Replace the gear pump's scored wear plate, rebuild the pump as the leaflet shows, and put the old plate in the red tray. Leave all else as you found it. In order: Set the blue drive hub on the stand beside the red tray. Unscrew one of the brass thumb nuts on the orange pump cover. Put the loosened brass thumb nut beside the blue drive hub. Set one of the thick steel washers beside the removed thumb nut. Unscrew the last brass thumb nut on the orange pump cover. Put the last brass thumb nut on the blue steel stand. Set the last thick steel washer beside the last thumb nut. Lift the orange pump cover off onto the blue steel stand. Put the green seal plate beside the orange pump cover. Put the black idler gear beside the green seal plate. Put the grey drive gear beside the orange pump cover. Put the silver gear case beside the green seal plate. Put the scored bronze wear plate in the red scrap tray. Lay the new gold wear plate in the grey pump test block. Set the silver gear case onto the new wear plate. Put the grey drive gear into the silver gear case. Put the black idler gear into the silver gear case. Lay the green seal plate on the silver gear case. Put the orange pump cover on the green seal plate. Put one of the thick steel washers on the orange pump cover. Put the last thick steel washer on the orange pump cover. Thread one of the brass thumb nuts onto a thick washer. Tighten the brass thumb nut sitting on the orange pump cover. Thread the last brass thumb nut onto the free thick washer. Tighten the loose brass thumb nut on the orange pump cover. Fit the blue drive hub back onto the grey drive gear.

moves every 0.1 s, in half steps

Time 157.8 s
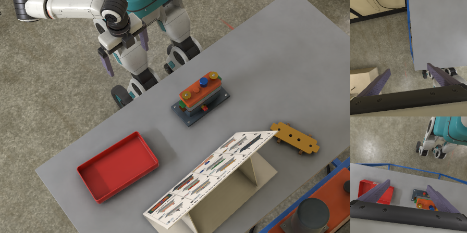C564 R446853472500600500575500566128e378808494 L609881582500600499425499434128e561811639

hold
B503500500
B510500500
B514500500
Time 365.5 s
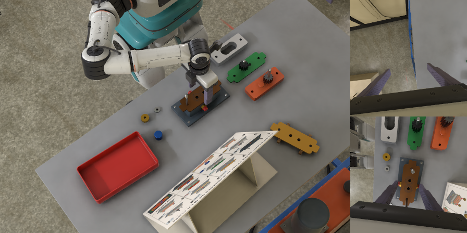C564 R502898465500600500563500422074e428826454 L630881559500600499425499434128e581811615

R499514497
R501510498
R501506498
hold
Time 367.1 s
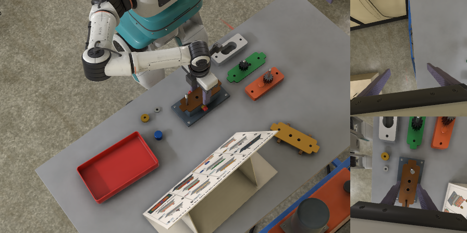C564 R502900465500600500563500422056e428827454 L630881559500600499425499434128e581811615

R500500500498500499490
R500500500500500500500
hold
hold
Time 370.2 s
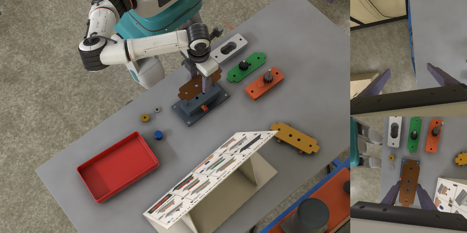C564 R502878464500600500563500422056e428819457 L630881559500600499425499434128e581811615

hold
hold
hold
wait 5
R494482494
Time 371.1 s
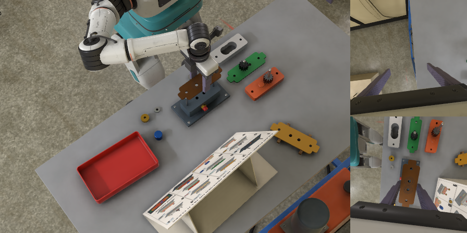C564 R502878464500600500563500422056e428819457 L630881559500600499425499434128e581811615

R486470486
R465476470
R446492455e449508497
R438498445500502500500
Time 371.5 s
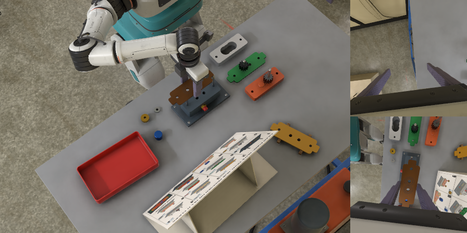C564 R493874456500600500562500422056e421819457 L630881559500600499425499434128e581811615

R439498443
R440498446
R439498447
R437498446499502502500
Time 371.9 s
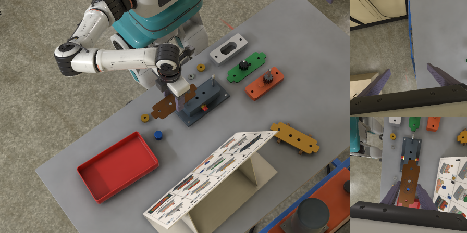C564 R479874444500600500562500421056e409825457 L630881559499600499425499434128e581811615

R437498444e457514507
R437498444
R437496444
R437498444500502500500
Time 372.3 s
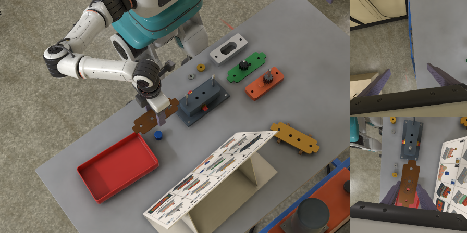C564 R465874431500600500561500421056e400829458 L630881559499600499425499434128e581811615

R439500443
R440500441499502502500
R439502443
R438502445e481508507
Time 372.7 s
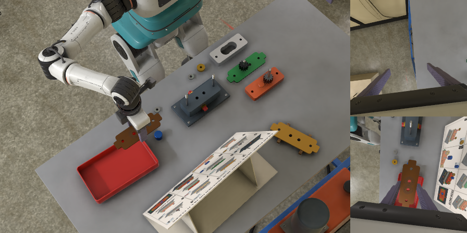C564 R451875418500600500560500420056e394833459 L630881559500600499425499434128e581811615

R437504446
R439514447498502499500
R444528451
R453544459499502502500
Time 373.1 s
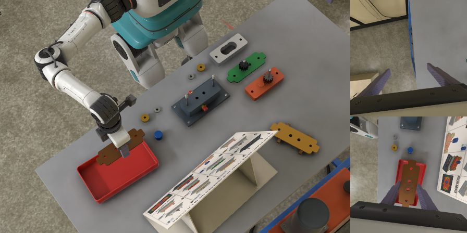C564 R438880407501600500559500420056e391836460 L630881559500600499425499434128e581811615

R466558468
R478570478
R488576489500502500500
R495572497
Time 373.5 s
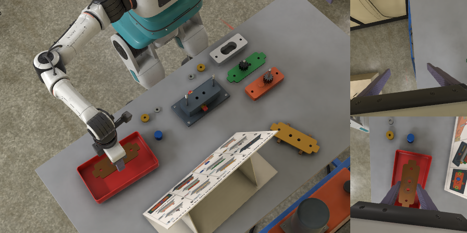C564 R434896403500600500558500419056e388842460 L630881559500600499425499434128e581811615

R499566502e487514506
R501554503
R501544503
R499532502
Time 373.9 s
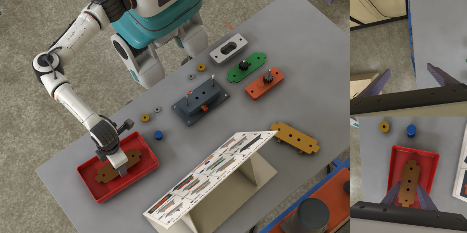C564 R434908403500600500558500419056e386844461 L630881559500600499425499434128e581811615

R499522502
R502514501
R502508501
R500502500
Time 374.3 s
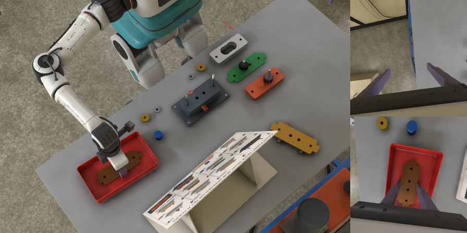C564 R434912403500600500558500419056e386846461 L630881559500600499425499434128e581811615

hold
hold
R500502500500500500518
hold
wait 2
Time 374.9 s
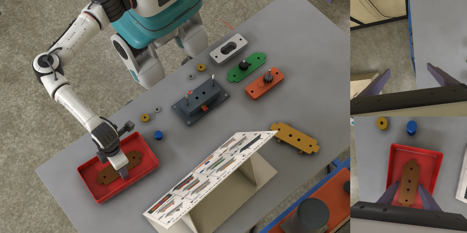C564 R434912403500600499559500419074e385846461 L630881559500600499425499434128e581811615

R500502500
hold
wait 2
R500484500
R500466500
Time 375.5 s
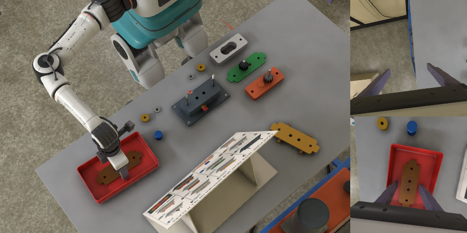C564 R434910403500600500558500419074e386845461 L630881559500600499425499434128e581811615

R502450501
R499440502
R500428500
R501420498
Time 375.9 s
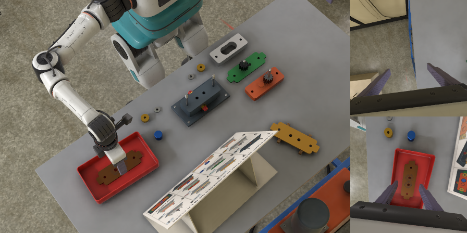C564 R434897403500600499558499419074e386843461 L630881559500600499425499434128e581811615

R506416502500504500500e517468497
R513416506499506497500
R523422515501510496500
R538432525502512494500
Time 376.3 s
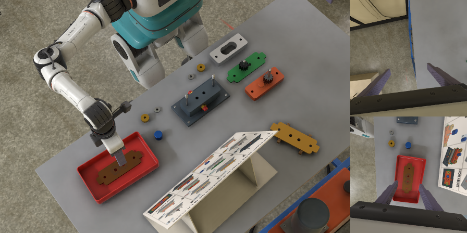C564 R437879405503600499555498416074e390836460 L630881559500600499425499434128e581811615

R553448535501514491500
R566466546501516491500
R571482552501518491500e503488502
R574492551501520488500
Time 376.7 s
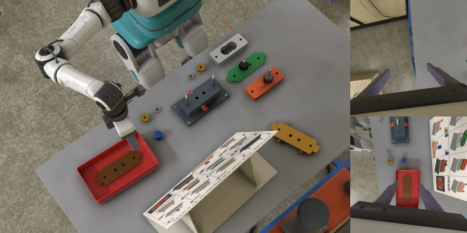C564 R450870415509600499544495410074e392833460 L630881559500600499425499434128e581811615

R572492550502522487500
R573492549502522487500
R576496548501522484500
R574498547501522484500e507490500
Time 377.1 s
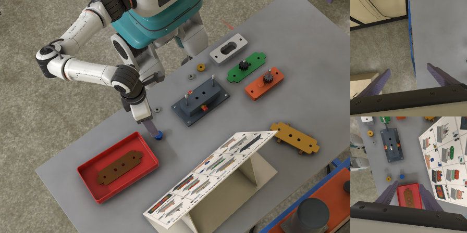C564 R467869426518598497527492404074e393832460 L630881559500600499425499434128e581811615

R574496544503522485500
R576494545503524485500
R574492547500524486500
R573492549500524486500
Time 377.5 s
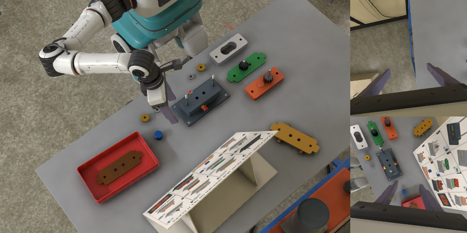C564 R483868436527596493508490401074e397829459 L630881559500600499425499434128e581811615

R574496547501524484500e522480500
R574498544501524484500
R577500539501524484500
R577504532502522487500
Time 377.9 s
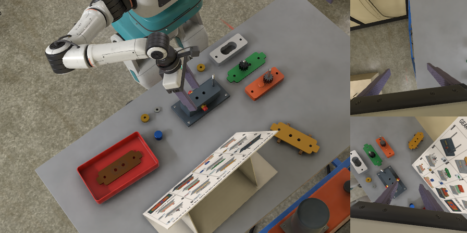C564 R500867446536592487488491401074e404824458 L630881559500600499425499434128e581811615

R548504518501514491500
hold
hold
hold
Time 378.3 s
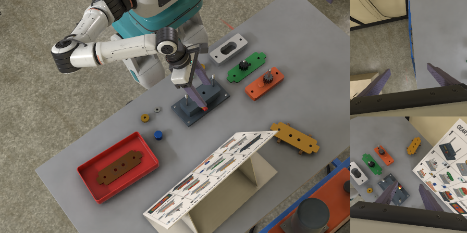C564 R506868448539591485482492402074e407823458 L630881559500600499425499434128e581811615

R536504507502510494500
R572510514501520488500
R586514511501522488500e563476499
R587516507501520488500
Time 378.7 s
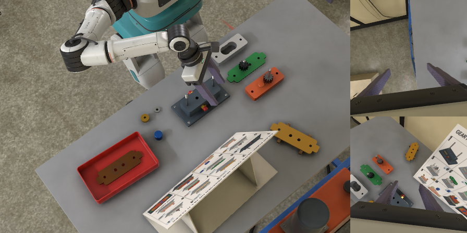C564 R519870451542589481470494405074e416820457 L630881559500600499425499434128e581811615

R587518503499520487500
R586520497499520487500
R585518494501518488500
R585520491501516488500
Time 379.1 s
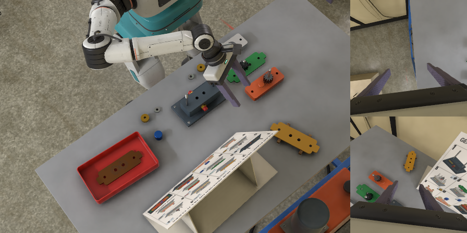C564 R538874451546585475456497410074e433818458 L630881559500600499425499434128e581811615

R584522486499514490500
R581526479498512492500e572508511
R575532473499508494500
R571536465
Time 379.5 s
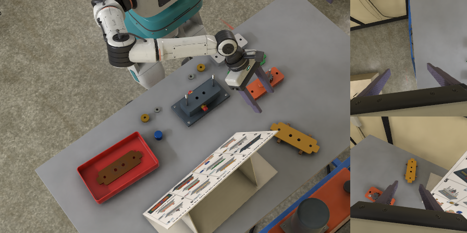C564 R556880447548583470448500415074e449820460 L630881559500600499425499434128e581811615

R564540458
R558542457
R552540458
R548536460
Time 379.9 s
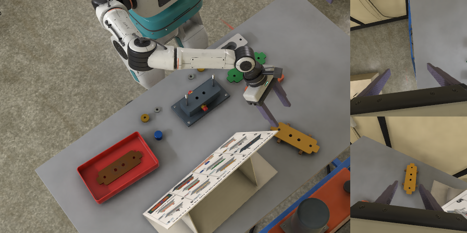C564 R569889438548583471448500415074e462829462 L630881559500600499425499434128e581811615

R543532464
R537530467
R532530471
R525528476
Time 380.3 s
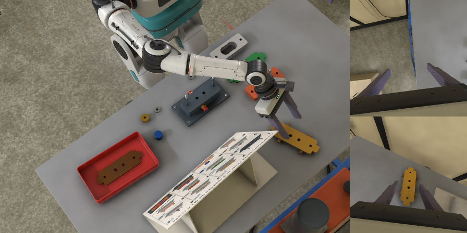C564 R578896431548583471448500415074e472838466 L630881559500600499425499434128e581811615

R521524483
R515520488
R508518491
R506512494
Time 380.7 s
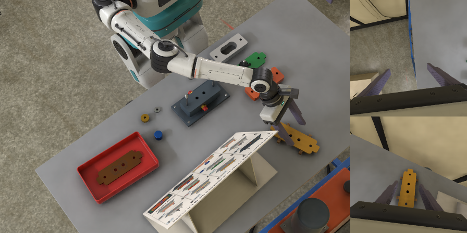C564 R581901428548582470448500415074e477842468 L630881559500600499425499434128e581811615

R502506497
hold
R500502500
hold
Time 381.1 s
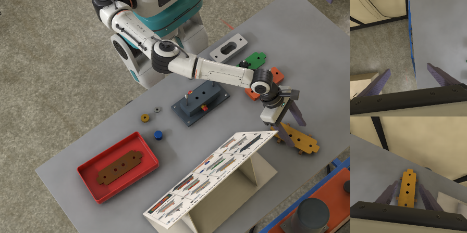C564 R582902428548582470448500415074e477843469 L630881559500600499425499434128e581811615

R500500500
hold
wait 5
R500506500
R501512498
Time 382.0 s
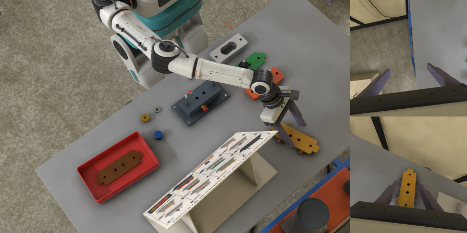C564 R582903428548582470448500415074e477843468 L630881559500600499425499434128e581811615

R501516498
R503518499
R503518499
R503518499
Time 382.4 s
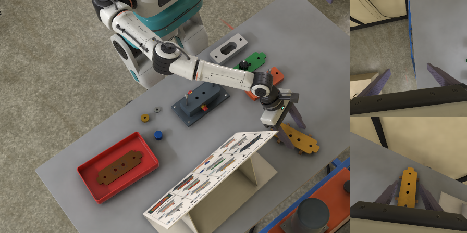C564 R582907427548582470448500415074e478845469 L630881559500600499425499434128e581811615

R501516498
R501514498
R500508500
R500504500
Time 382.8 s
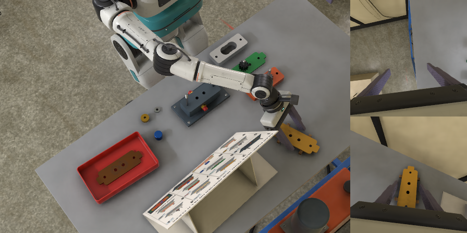C564 R582909427548582470448500415074e478847469 L630881559500600499425499434128e581811615

R498502499
hold
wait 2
R500500500500500500460
R500500500500500500460
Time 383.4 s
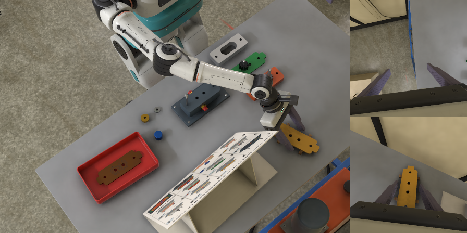C564 R582910427548582470448500415074e478847469 L630881559500600499425499434128e581811615

R500500500500500500460
R500500500500500500460
R500500500500502500490
R500500500500502500490
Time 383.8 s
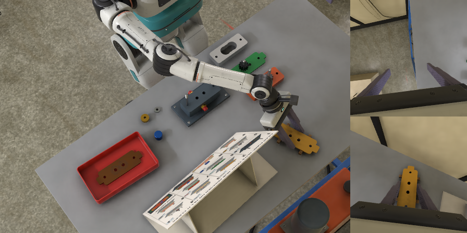C564 R582910427548582470447500415056e478847469 L630881559500600499425499434128e581811615

R500500500500500500490
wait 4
R500494500
R501486498
R501478498
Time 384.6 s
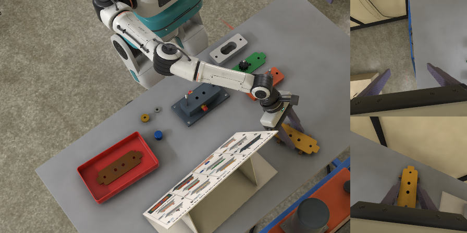C564 R582908427548582470447500415056e478847469 L630881559499600499425499434128e581811615

R502476501
R499474502
R499476502
R500480500
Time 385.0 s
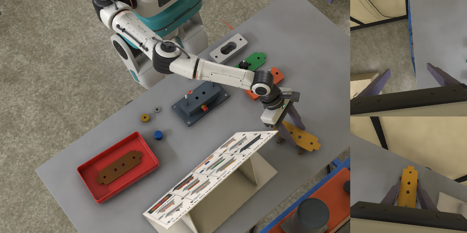C564 R582904427548582470447500415056e478844469 L630881559500600499425499434128e581811615

R501484498
hold
hold
hold
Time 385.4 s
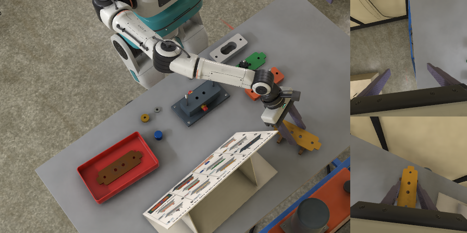C564 R582902427548582470447500415056e478844469 L630881559500600499425499434128e581811615

R491482506
R482466512
R475452517
R468450522
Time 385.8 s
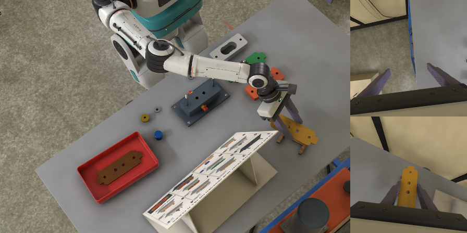C564 R578895430548582469447500415056e473839466 L630881559499600499425499434128e581811615

R464450529
R460454531e454452486
R456458533
R454462537500498500500
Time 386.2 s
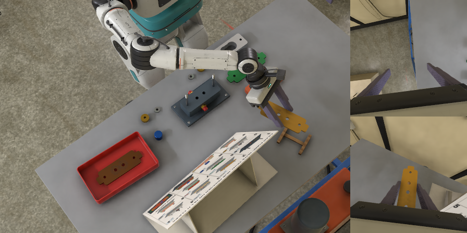C564 R569886437549582469447500415056e463828463 L630881559499600499425499434128e581811615

R453464538500494500500
R453464538502488501500
R456464538502478501500
R460466536500472500500
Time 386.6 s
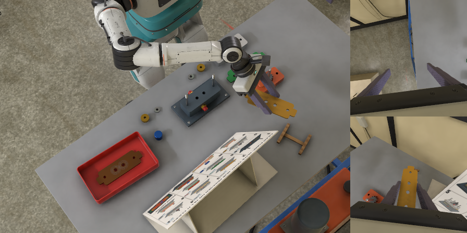C564 R559878445552582476458500409056e450823459 L630881559499600499425499434128e581811615

R465472532500470500500
R467476528500468500500
R468480527500468500500
R467484524502470501500
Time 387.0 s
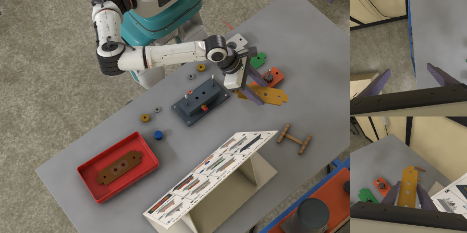C564 R551873451556582488481499402056e440824456 L630881559499600499425499434128e581811615

R467486521502470501500
R465486520500470500500
R463490516500470500500
R463492516500470500500
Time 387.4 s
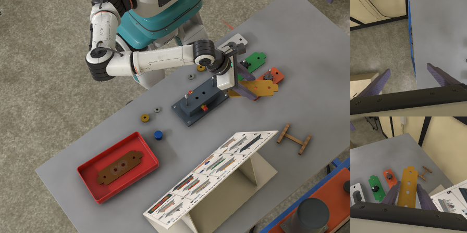C564 R543871455557582502504500400056e432827454 L630881559499600499425499434128e581811615

R464492515500470500500
R462492513500470500500
R459496511500470500500e472512496
R459498511500470500500
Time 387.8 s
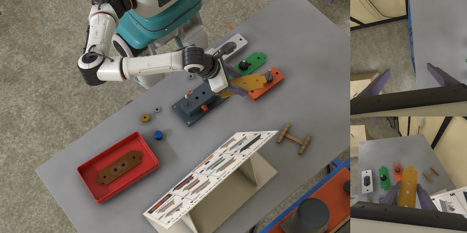C564 R535870458555582515527499404056e425831452 L630881559500600499425499434128e581811615

R457498510500470500500
R454498508500470500500
R451498506500470500500
R448498509502470501500
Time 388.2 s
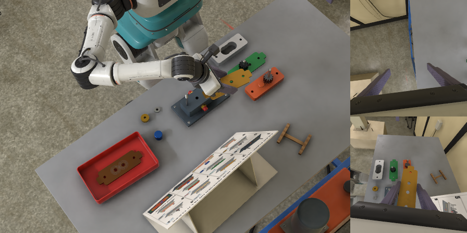C564 R524870460550582528549499413056e420835452 L630881559499600499425499434128e581811615

R442498512502472501500
R437500511500474500500
R439504512500482500500
R444510516
